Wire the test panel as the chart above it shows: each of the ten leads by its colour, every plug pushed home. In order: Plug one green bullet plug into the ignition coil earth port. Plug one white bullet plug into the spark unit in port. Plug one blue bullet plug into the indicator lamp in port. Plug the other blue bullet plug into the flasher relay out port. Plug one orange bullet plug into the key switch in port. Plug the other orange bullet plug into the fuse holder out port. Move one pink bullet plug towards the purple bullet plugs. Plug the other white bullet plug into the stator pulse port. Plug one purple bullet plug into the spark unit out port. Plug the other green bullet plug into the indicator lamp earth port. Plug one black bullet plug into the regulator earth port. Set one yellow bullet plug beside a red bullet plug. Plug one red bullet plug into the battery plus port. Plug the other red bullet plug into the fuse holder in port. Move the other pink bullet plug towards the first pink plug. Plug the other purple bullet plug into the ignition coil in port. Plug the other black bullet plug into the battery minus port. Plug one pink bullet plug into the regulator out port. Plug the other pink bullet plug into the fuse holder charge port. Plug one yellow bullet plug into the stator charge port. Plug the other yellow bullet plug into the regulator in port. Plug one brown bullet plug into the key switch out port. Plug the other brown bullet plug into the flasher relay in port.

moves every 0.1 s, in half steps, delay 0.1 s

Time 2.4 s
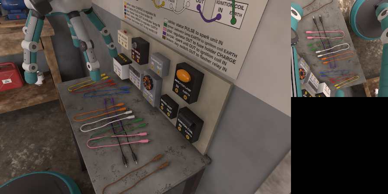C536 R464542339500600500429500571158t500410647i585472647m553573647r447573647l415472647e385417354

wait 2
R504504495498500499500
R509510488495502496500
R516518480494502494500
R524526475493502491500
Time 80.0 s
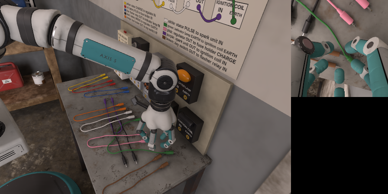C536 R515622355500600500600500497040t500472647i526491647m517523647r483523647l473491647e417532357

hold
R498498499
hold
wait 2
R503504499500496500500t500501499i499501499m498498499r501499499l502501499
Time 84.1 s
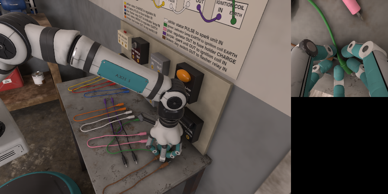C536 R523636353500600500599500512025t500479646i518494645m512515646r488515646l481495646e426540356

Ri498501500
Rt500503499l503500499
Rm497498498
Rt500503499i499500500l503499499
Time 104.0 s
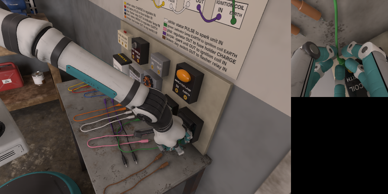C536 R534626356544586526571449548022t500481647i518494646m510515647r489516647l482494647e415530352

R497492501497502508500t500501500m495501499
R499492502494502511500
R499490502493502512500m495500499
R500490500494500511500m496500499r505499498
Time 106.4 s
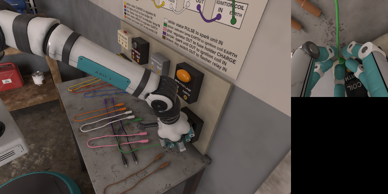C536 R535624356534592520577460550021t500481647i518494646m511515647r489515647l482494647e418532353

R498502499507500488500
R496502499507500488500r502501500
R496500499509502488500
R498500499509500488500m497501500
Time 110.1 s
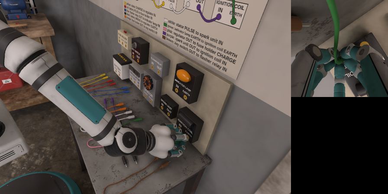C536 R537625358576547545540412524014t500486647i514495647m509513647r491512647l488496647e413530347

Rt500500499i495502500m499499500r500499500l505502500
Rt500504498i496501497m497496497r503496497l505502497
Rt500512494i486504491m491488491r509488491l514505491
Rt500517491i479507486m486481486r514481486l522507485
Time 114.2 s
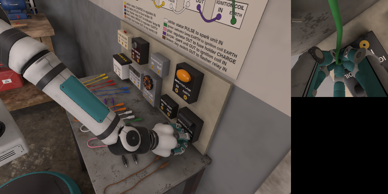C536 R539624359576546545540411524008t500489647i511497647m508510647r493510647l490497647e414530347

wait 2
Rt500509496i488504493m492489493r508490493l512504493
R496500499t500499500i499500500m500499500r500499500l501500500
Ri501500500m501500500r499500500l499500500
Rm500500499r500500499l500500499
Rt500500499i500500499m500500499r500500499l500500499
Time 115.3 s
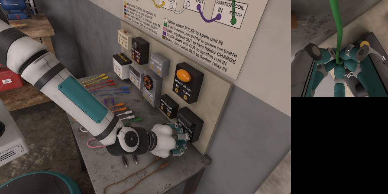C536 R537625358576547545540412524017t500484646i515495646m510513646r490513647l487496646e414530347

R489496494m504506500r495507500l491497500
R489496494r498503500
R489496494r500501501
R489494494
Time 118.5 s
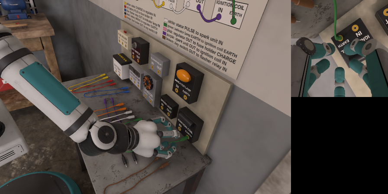C536 R525613350576547545540412524034t500475646i524493646m515520646r485521647l476492646e400522347

hold
R498496499
hold
hold
R494498504507504505500t500498500i503499500m501502500r499502499l498499500
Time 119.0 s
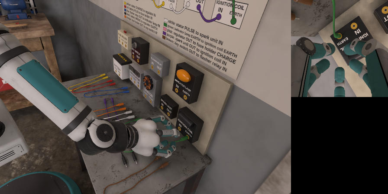C536 R524612350576547545540412524034t500475646i524493646m515520646r485521647l476492646e399522347

R488496509512508509500t500494500i506498500m503505500r496504499l494498500
R483494511517512512500t500491500i509497500m505507500r494507500l491497500
R480494514522516516500t500489500i510496500m506509500r493509500l490497500
R478494513526518518500
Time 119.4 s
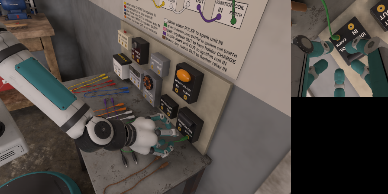C536 R522612351576548545546413514044t500469646i529491646m517524646r482524646l471491646e397521348

R478494513526518518500
R480492514523518519500
R479496516523516519500
R479494518524518517500
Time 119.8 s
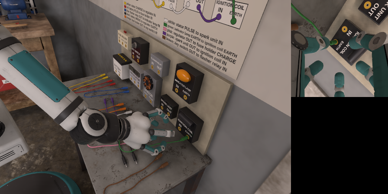C536 R518611354575550543559419491060t500462646i536488646m522531646r478531646l465488646e392519350

R479496516526518518500
R479494516526518518500
R482496515523518519500
R481494517524518517500
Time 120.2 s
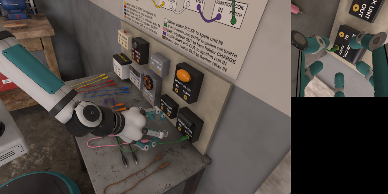C536 R514610358574552543566432468060t500462646i536488646m522531646r477531646l464488646e388517352

R481494517524520517500
R480496514524520517500
R480496514524518517500
R482496515524518517500
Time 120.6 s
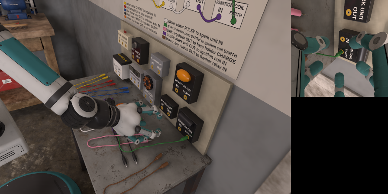C536 R510609361574554541567448447060t500462646i536488646m522531646r477531646l464488646e383516354

R483498517524520517500
R483500517524520517500
R483500517522520516500
R483500517522520516500
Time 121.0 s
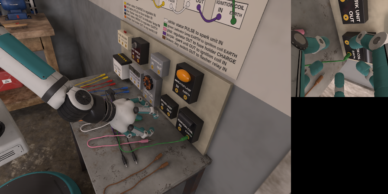C536 R506609365573556540563468429060t500462646i536488646m522531646r477531646l464488646e379515355

R483498517524520517500
R481500517524520517500
R483502517522520516500
R486500516522520516500
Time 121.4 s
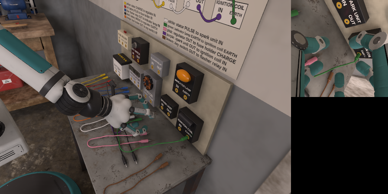C536 R502609369571558539554490416060t500462646i536488646m522531646r477531646l464488646e375514357

R486502516524522517500
R483506517524522517500
R485506518522522514500
R485504518522522514500
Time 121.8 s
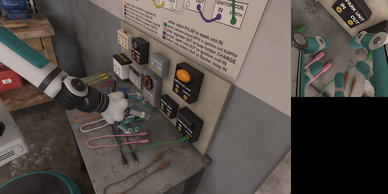C536 R499610373570560537539511409060t500462646i536488646m522531646r477531646l464488646e372514358

R485506518522522516500
R485504518522520516500
R487504519522520514500
R488506517522522514500
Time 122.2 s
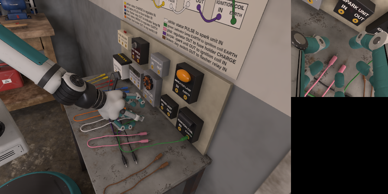C536 R496612377569562536521531407060t500462646i536488646m522531646r477531646l464488646e369513358

R489508519522524516500
R489508519522524516500
R489508519522522514500
R489508519522522514500
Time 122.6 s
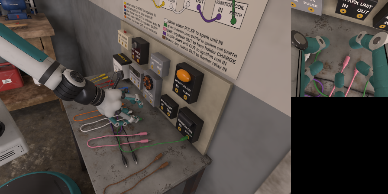C536 R493613381568564535500547412060t500462646i536488646m522531646r477531646l464488646e368513359

R489510519522522516500
R488510521520522516500
R488510521521524514500
R489510519522524514500
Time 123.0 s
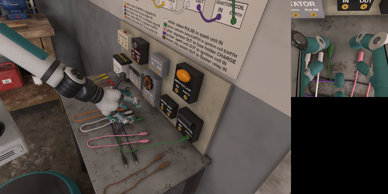C536 R491616386567566534479560423060t500462646i536488646m522531646r477531646l464488646e368513359

R491510518522524514500
R491510520521524514500
R489510519521524514500
R489510519521524514500
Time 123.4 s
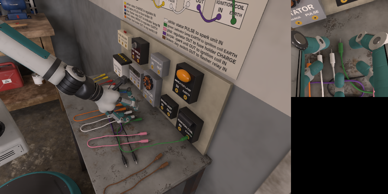C536 R488618390566568532459568439060t500462646i536488646m522531646r477531646l464488646e368513359

R491510518521524514500
R491510518519522513500
R492510516517520512500
R493508512514514509500
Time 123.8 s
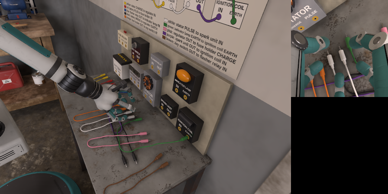C536 R486620394564570531443571459060t500462646i536488646m522531646r477531646l464488646e368513360

R495504507509510505500
hold
R498500499
hold
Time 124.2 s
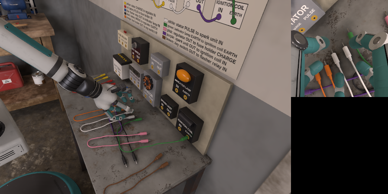C536 R485622397564571531437571469060t500462646i536488646m522531646r477531646l464488646e368513360

hold
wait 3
R501498498
hold
R501500498
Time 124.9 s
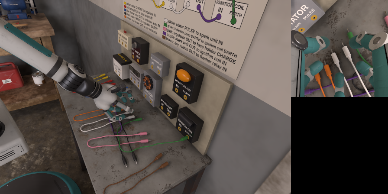C536 R485622396564571531437571469060t500462646i536488646m522531646r477531646l464488646e368513360

R501500498
hold
hold
hold
Re494508498
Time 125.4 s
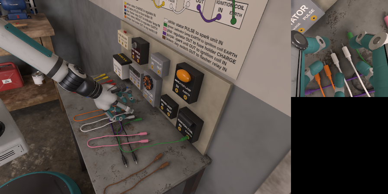C536 R485622396564571531437571469060t500462646i536488646m522531646r477531646l464488646e369513360

R500498500e488514498
Re484520496
Re482522496
Re481526495
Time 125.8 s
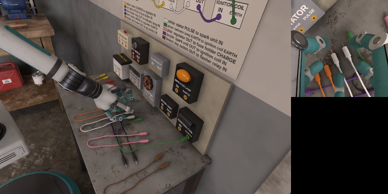C536 R485622396564571531437571469060t500462646i536488646m522531646r477531646l464488646e367516359

R501496498e479530494
Re477536494
Re477538494
Re477540494
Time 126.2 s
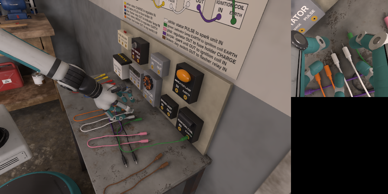C536 R486622396564571531437571469060t500462646i536488646m522531646r477531646l464488646e362523358

Re479540494
Re481540495
Re481540495
R500500500e482542496
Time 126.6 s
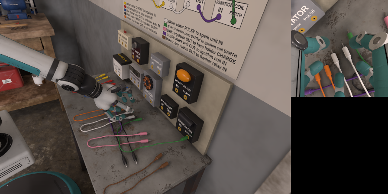C536 R485622396564571531437571469060t500462646i536488646m522531646r477531646l464488646e357531357

Re484540496
Re486536497
Re488530498
Re492526499
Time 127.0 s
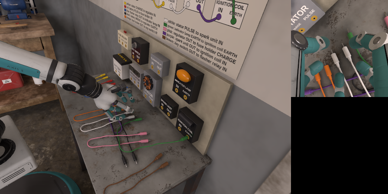C536 R486622396564571531437571469060t500462646i536488646m522531646r477531646l464488646e353540356

R501500498e494522498
Re496518499
R500502500
hold
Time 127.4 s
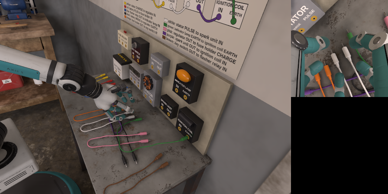C536 R486622396564571531437571469060t500462646i536488646m522531646r477531646l464488646e352545356

hold
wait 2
R503504499t500502500i498501500m500499500r501499500l502500500
R504510499t500505500i495502500m498496500r503496500l505502500
R508516501501502503500t500508500i492503500m495493500r505493500l508503500
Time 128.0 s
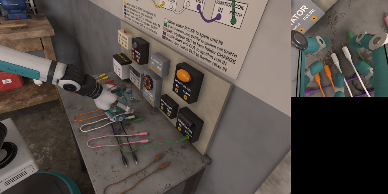C536 R486622396564571531437571469060t500462646i536488646m522531646r477531646l465488646e352545356

R509520503t500510500i490503500m494491500r506492500l510503500
R509520503t500511500i489504500m493491500r507491500l511503500
R508522503t500501499i497501499m499498499r502498499l503501499
R504522501t500507497i490503496m494492496r506492496l510503496
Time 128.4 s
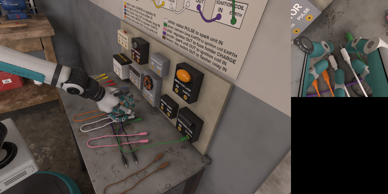C536 R488626397563571531436570470039t500473646i526492647m516522646r484523646l475492647e356545357

R503520499t500502500i498501500m499499500r501499500l502501500
R501514498m499499501r501499501
R500508500t500501502i501500502m500500502r500500502l499500502
Rt500503499i494502498m497495498r503495498l506502498
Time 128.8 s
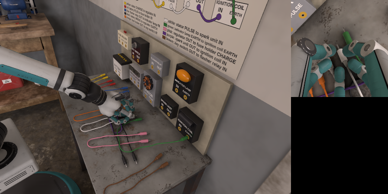C536 R488631397563571531436570470031t500477646i521493646m514519646r486519646l479493646e358544357

R500500500t500500501i499500500m500500501r500500501l500500501
Rt500501499i498500499m499499499r501499499l502501499
Rt500507497i492502496m495493496r505493496l508503496
Rt500500501i502499501m500501501r500500501l498499501
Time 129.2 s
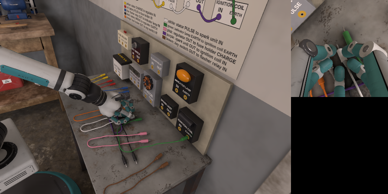C536 R488631397563571531436570470026t500479646i518494645m512517645r488517645l481494646e358544358

R501502498t500498502
R501504498t500496502m503504503
R498504499
R498504499l499500500
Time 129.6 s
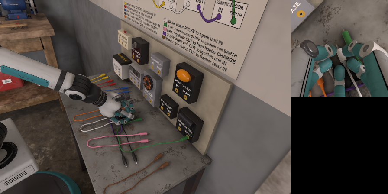C536 R488632397563571531436570470027t500478647i520493646m512517647r488517647l480493647e359544358

R501504498
R501506498
R500506500
R500506500
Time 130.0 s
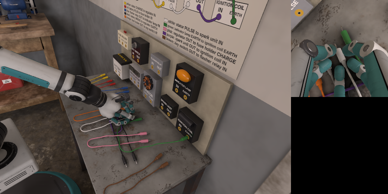C536 R488633397563571531436570470027t500478647i520493646m513517647r488517647l479493647e359544358

R500506500
R500498500m500502500
R500498500r499502500
hold
